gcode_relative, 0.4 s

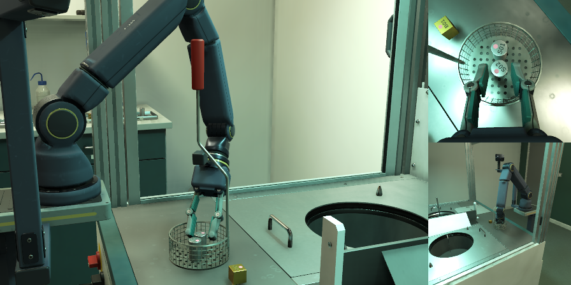R 364 -33 46, -36 -52 -78, -82 57 0, 34. Camera 107 -867 425, 31 92 -22, 95 -32 0

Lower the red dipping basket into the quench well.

G91 G1 X10.2 Y15.9 Z29.8 A-0.7 B0.7 C0.5 S34.2
